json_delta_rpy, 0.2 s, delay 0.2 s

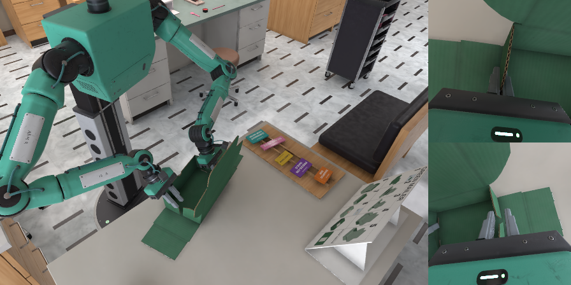R 485 -257 110, 61 5 -79, -5 -99 -10, 20. L 513 6 10, 42 -3 -91, -6 -100 1, 2. Base. Camera 894 -757 1014, -33 64 -69, 88 47 1

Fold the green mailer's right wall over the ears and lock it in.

{"right": {"position": {"x": -1.3, "y": -31.2, "z": -3.0}, "rotation": {"roll": 6.3, "pitch": 9.6, "yaw": 3.8}, "grip": 0.08}, "left": {"position": {"x": 0.1, "y": 0.0, "z": 0.0}, "rotation": {"roll": -1.5, "pitch": 0.3, "yaw": 0.0}, "grip": 0.00}}
